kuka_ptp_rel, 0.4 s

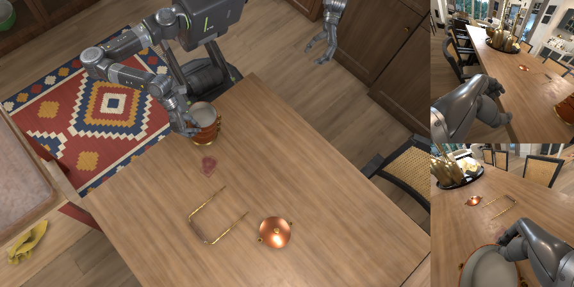R joints 97 89 -74 122 74 -59 98, 505 -344 159, 33 61 -72, 73 -65 -20, 0, tips 15 39 124, 22 49 125, 5 51 125, -13 49 121, -28 49 110. L joints 100 77 -73 116 105 -44 56, 501 203 230, 0 -79 -61, -100 0 0, 47, tips 15 -16 124, 21 -77 125, 4 -78 125, -12 -78 122, -28 -80 109. Torso joints 158. Base. Camera 1014 -590 1331, -33 21 -92, 53 85 0

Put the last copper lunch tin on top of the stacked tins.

R: PTP_REL {A1 -0.96, A2 0.21, A3 -0.64, A4 0.41, A5 -1.17, A6 1.27, A7 0.67}
L: GRIP(47.1)
